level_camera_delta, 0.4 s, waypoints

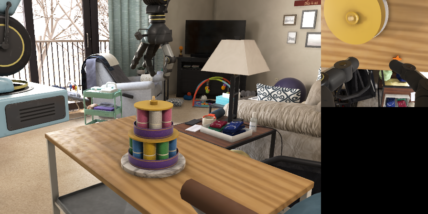R -5 140 1107, 4 100 4, -64 -1 76, 55, tips 0 -41 176, 30 125 157, 0 38 178, -30 125 157. Camera 473, 0 24 97, 100 -1 0

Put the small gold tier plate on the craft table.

R484515408495500504501t500501500i500500500m500499500r500500500
